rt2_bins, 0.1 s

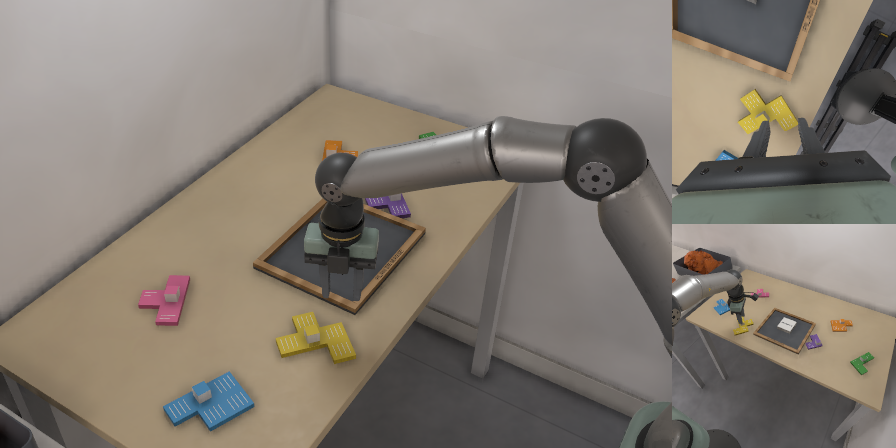R 609 77 109, 0 0 -100, -91 -42 0, 40. Base. Camera 129 811 965, 43 -64 -63, -83 -55 -1

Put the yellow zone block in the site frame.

0 135 135 123 128 128 149 162 128 128 128
